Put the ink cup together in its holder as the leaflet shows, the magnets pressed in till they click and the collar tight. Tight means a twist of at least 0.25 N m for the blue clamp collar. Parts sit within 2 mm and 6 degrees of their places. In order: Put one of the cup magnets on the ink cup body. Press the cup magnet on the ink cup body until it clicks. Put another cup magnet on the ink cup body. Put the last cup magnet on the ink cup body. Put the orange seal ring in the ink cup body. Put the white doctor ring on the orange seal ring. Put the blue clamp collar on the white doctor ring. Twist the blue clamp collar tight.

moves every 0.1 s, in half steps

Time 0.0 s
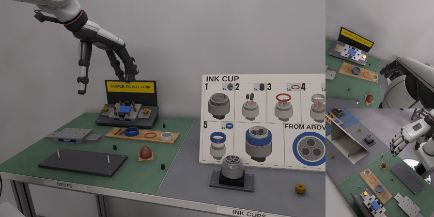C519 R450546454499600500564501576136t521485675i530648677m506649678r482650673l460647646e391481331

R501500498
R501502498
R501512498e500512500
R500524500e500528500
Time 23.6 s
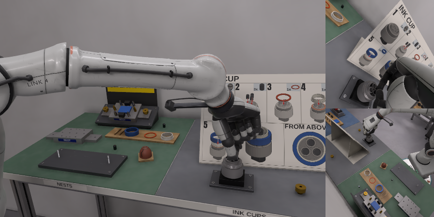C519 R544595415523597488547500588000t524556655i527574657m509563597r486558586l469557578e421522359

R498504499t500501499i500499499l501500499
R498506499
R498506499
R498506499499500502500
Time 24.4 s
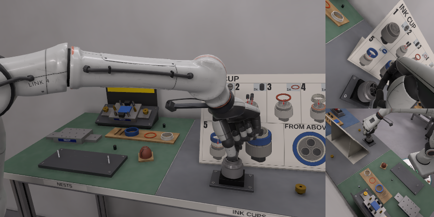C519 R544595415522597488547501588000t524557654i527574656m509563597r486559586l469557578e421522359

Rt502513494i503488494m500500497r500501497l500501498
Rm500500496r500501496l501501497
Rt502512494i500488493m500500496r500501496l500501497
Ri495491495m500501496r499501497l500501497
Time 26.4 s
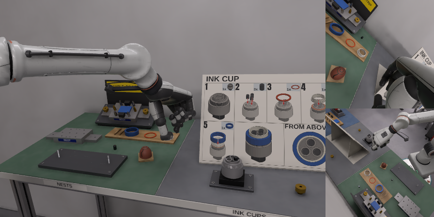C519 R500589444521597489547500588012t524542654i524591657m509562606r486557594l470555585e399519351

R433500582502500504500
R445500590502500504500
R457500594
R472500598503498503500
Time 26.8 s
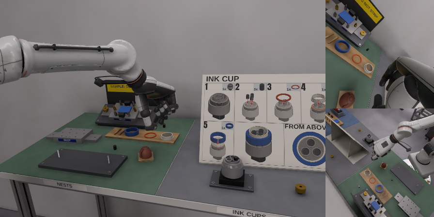C519 R490589462519597488548501588012t524542654i524591657m509562606r486557594l470555585e403519356

R484500603505498504500
R496500603
R505500605
R514500604504500501500
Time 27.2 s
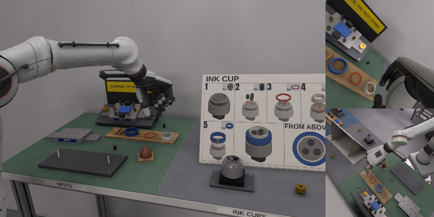C519 R488589487517598489547501588012t524542654i524591657m509562606r486557594l470555585e412522371

R519500603
R522500600504500501500
R523500601
R523506596
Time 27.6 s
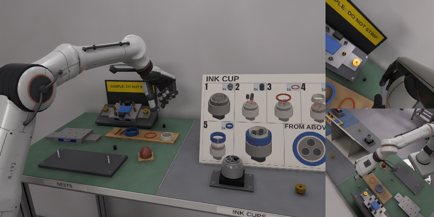C519 R492590510516598490548502588012t524542654i524591657m509562606r486557594l470555585e421531391

R519514588504500501500
R514520568
R511524547
R508520525
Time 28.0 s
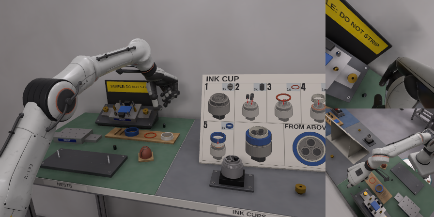C519 R494595524515598490548502588012t524543654i524591657m509562606r486557594l470555585e427543406

R505514509
R503506500
hold
hold
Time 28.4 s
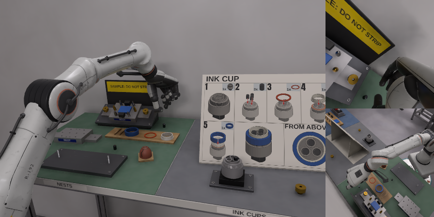C519 R495597525515598491548501588012t524543654i524591657m509562606r486557594l470555585e428544407

hold
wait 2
R504496495
hold
hold
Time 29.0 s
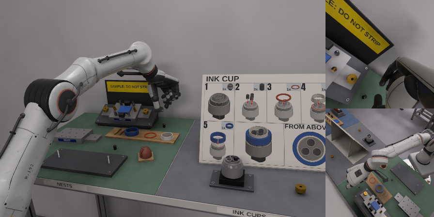C519 R495597525515598491548500588012t524543654i524591657m509562606r486557594l470555585e428544407

hold
R500502497
R498510496
R497520495
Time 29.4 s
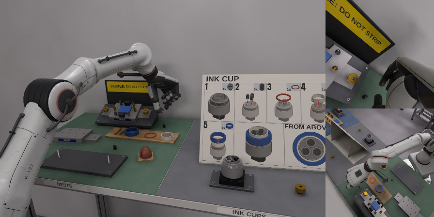C519 R495598525515598491548500588012t524543654i524591657m509562606r486557594l470555585e428543406

R497528495
R497534495
R497538495
R497536495
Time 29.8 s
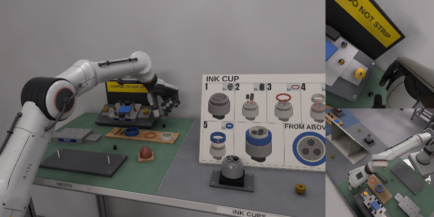C519 R494606524515598491548501588012t524543654i524591657m509562606r486557594l470555585e427542405

R497532495502498501500
R498522496
R500512497
R500504497
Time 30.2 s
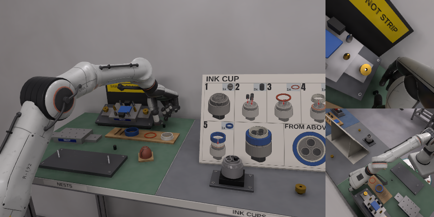C519 R494611524515599492547500588012t524543654i524591657m509562606r486557594l470555585e427542405

hold
hold
R500502497t500502500i500497499
R500508497501502498500t500504500i501494499
R500510497i501495500
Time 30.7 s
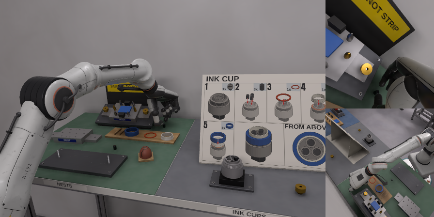C519 R494612524515599492548500588009t524544654i525589656m509562606r486557594l470555585e427542405

R500510497t500503500i501495500
Rt500502500i500495500
Rt500503500i500495500
Rt500503500i500495500
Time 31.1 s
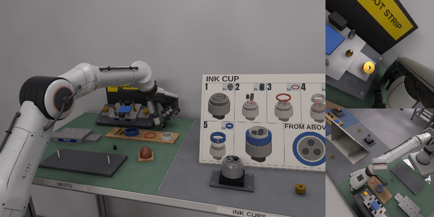C519 R494614524516598492548499588003t524548655i526582657m509562606r486557594l470555585e427542405

Rt500504500i501495500
Rt500504500i501495500
Rt500504500i501495500
Rt500501499i500498499
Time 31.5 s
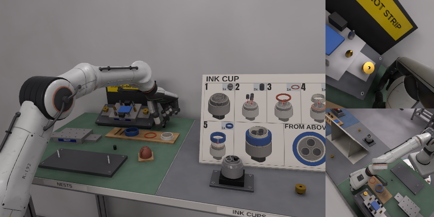C519 R494614524516598492548499588000t524551655i526578658m509561606r486557594l470555585e427542405

Rt500503498i500497497m500500497r500501498l500500498
R500494497t501505497i501495497m500500496r500501497l500501497
R500488497m500500496r500501496l500501497
R500482497t501506498i501495498m500500496r500500496l500501497
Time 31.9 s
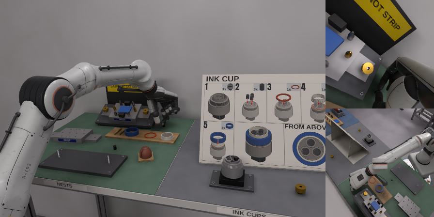C519 R494612524515598492548500588000t524551655i527577657m509562601r486558590l470556581e427541404

R500480497i501494497m500500495r500500496l501501497
R501478498t501507497m500500496r500500496l501501497
R501480498i501493497m500500496r500501496l501501497
R500488497m500500496r500501496l500501497
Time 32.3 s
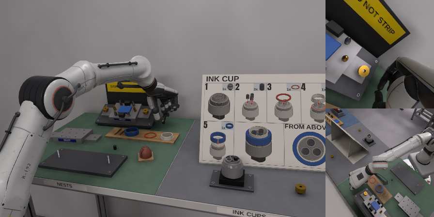C519 R494609524516598492548499588000t524551655i527577657m509562596r486558585l470558577e427541404

Rm500500496r499501496l500501497
R500498497m500500496r499501496l500501497
hold
R501496496m500501497r500502498l500500498
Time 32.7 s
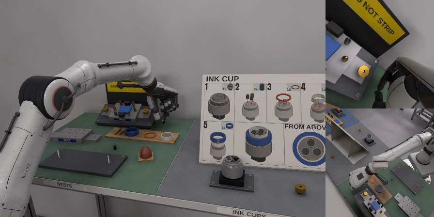C519 R494608524516598492548499588000t524551655i527577657m509562591r486559581l469559573e426541404

R502486491
R503474484500502500500
R504456470500504500500
R505442455500506500500
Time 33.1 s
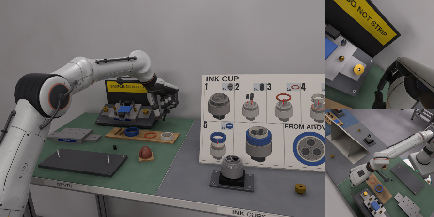C519 R495602519515598492550499587000t524551655i527577657m509563589r486561580l469559572e426539402

R502432437500506500500t501508496i501493496m500501500
R495432424497506500500
R489442412497508500500t501510496i501491495
R483456404499508502500t502511495i502490494
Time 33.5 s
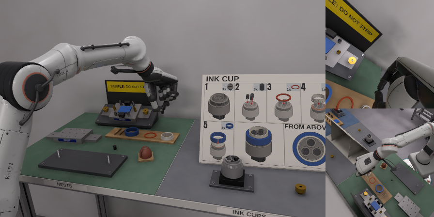C519 R493589502515598491554499584000t524551655i526577657m509564589r486561580l469559572e421530389

R478470400499508502500t501512494i502489493
R475478397497508500500t502514493i503488493
R476488393496508502500t502515493i503486492
R479494393496508502500
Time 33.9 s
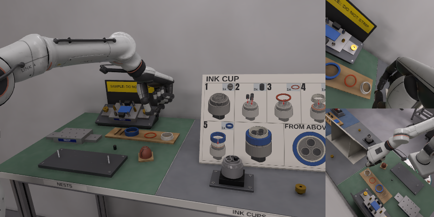C519 R489585480515599491559499581000t524552655i527577657m509564589r486561580l469559572e411522370

R490498392496508502500
R503498392496508502500
R520498396496508502500
R538500399496510502500
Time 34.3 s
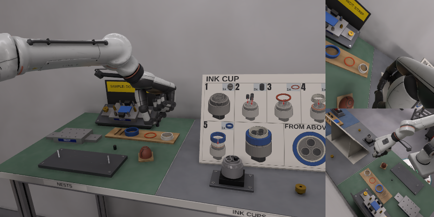C519 R490585458514599490564499577000t524552655i527577657m509564589r486561580l469559572e402519355

R554500408497510500500
R567500415497508500500
R577500424497508500500
R585498433497508500500
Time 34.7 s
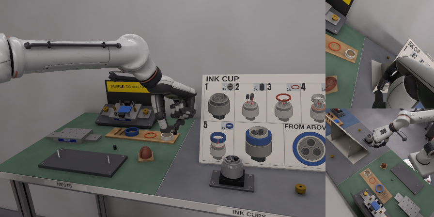C519 R506585440512599489568500573000t524552655i527577657m509564589r486561580l469559572e400519352

R590500439497508500500
R592500444498508499500
R594500445498508499500
R591500448498508499500
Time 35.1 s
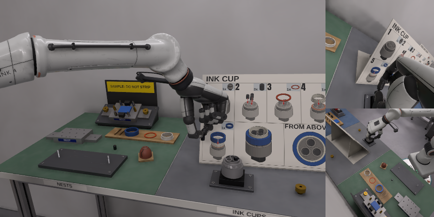C519 R523585429511599488572501570000t524552655i527577658m509564589r486561580l469559572e408520357

R585508453498506499500
R572516458500506497500
R552520470
R535520479498502496500
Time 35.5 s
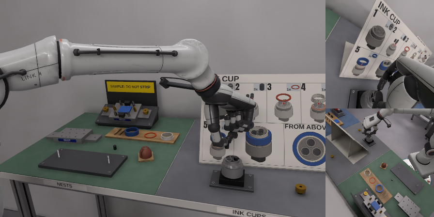C519 R540589420510599487574501567000t524552655i527577658m509564589r486561580l469559572e417521360

R516518490
R505514497
Rt502511494i501490494m500500499r499501499l500501499
Rt501507496i500493496
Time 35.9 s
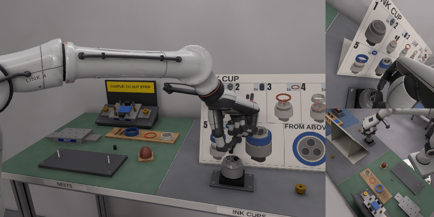C519 R541591420511598486575501567000t524551655i527577657m509564589r486561579l468560572e419522360

hold
Rl501500500
Rt502507497
hold
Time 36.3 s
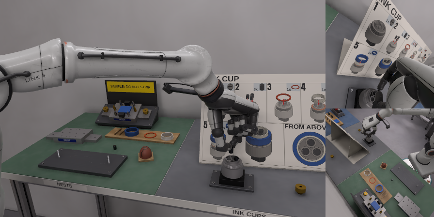C519 R541591420511598486575501567000t525551655i526577657m509564588r485561579l468560572e419522360

R497498500
hold
R497500500
hold
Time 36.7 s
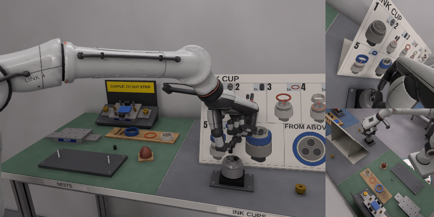C519 R541591420511598486575501567000t525551655i526577657m509564588r485561579l468560572e419522360

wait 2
R498500499
R500504497503502500500
R503506497
R503508497
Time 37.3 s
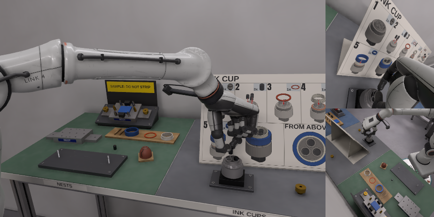C519 R542592420511599487575500566000t525551655i526577657m509564588r485561579l468560572e419521360

R501506498
R501504498
hold
R501502498
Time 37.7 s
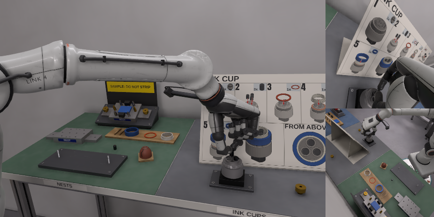C519 R542594420511599487575500566000t525551655i526577657m509564588r485561579l468560572e419522360

R503502500
R504504498
R501502498
R498502499
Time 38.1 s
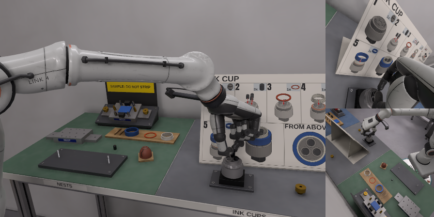C519 R543595420511599487575500566000t525551655i526577657m509564588r485561579l468560572e420522361

R496502499
R496502499
R497504500
R498504499t500507496m500500501
